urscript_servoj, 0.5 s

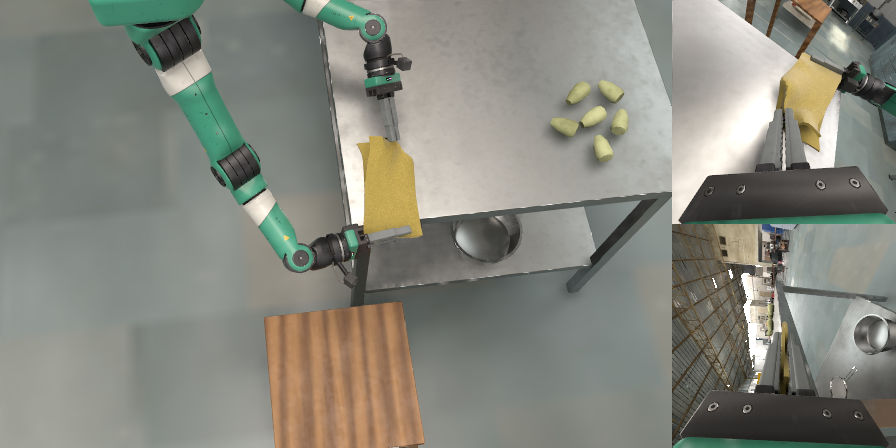R joints 58 24 42 -87 67 -24, 428 -458 824, 98 18 -11, -10 -2 -99, 7. L joints -29 47 32 -121 54 -45, 436 -229 847, 11 -84 -53, -78 -40 48, 3. Torso joints 243. Base. Camera 196 -1057 2316, 5 39 -92, 99 -12 1
servoj([1.0089, 0.4243, 0.7267, -1.5106, 1.1771, -0.4165]) # right
rq_move(232) # right
servoj([-0.4995, 0.8149, 0.5571, -2.1191, 0.9384, -0.7937]) # left
rq_move(245) # left
set_torso([0.243])
set_base([0.000, 0.000, 0.0000])

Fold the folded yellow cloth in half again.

servoj([1.0050, 0.3811, 0.8111, -1.5096, 1.1284, -0.3746]) # right
rq_move(233) # right
servoj([-0.4970, 0.8208, 0.5414, -2.1312, 0.9067, -0.5260]) # left
rq_move(255) # left
